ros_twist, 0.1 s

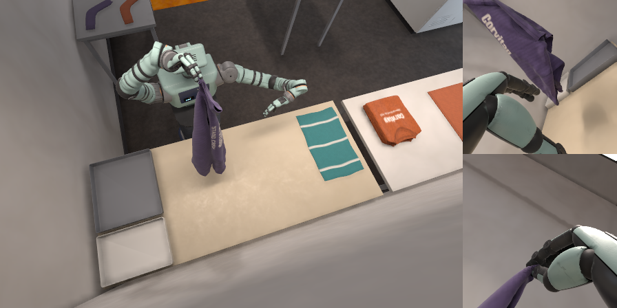R 488 -45 902, 94 29 -20, 19 7 98, 0, tips 11 43 101, 20 47 105, 5 45 104. L 416 341 353, 12 -49 -87, -21 84 -50, 81, tips 13 10 103, 18 -89 104, 3 -90 105. Base. Camera 911 -134 1430, -30 16 -94, 39 92 3

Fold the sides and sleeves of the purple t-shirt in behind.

right_twist: {linear: {x: -0.026, y: 0.018, z: -0.050}, angular: {x: -0.04, y: 0.10, z: 0.25}}
right_gripper: {position: 0.000}
right_thumb: {thumb_x: 0.000, thumb_y: 0.000, thumb_z: 0.000}
right_index: {index_x: 0.000, index_y: 0.000, index_z: 0.000}
right_middle: {middle_x: 0.000, middle_y: 0.000, middle_z: 0.000}
left_twist: {linear: {x: 0.000, y: 0.000, z: 0.000}, angular: {x: 0.00, y: 0.00, z: 0.00}}
left_gripper: {position: 0.081}
left_thumb: {thumb_x: 0.000, thumb_y: 0.000, thumb_z: 0.000}
left_index: {index_x: 0.000, index_y: 0.000, index_z: 0.000}
left_middle: {middle_x: 0.000, middle_y: 0.000, middle_z: 0.000}
cmd_vel: {linear: {x: 0.000, y: 0.000}, angular: {z: 0.00}}
